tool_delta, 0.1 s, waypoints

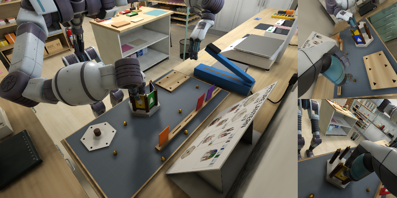R -82 479 576, 1 99 11, 17 -11 98, 0, tips 21 48 152, 29 66 154, 5 65 154. L 221 406 808, -1 100 0, 50 0 87, 27, tips 22 -34 153, 30 -81 154, 6 -81 154. Base. Camera 610, -4 66 75, 100 7 0

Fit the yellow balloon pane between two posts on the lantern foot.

R500499503500500501500t500519493i500488495m501493496 L500500500500500500501t500500500i500500500m500500500 B500500500
